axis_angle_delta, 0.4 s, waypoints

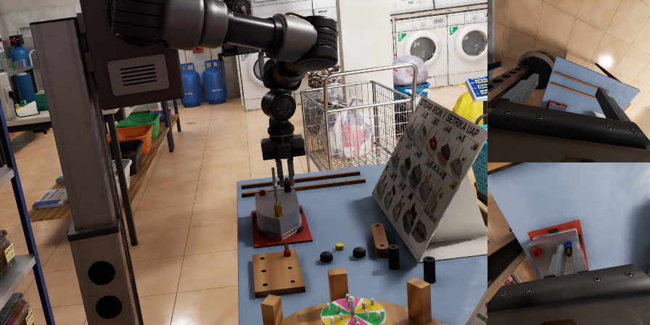R 380 41 87, 0 -1 -100, 98 -19 0, 15. L 360 401 328, 0 0 -100, 100 -2 0, 110. Base. Camera 51 -1379 582, 15 95 -28, 97 -19 -12

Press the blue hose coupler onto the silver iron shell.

right position: 0.1 0.0 -0.2; gripper: 0.9
left position: 0.0 0.0 0.0; rotation: 0.79 -0.61 0.05 0.1
base: 0.0 0.0 0.0
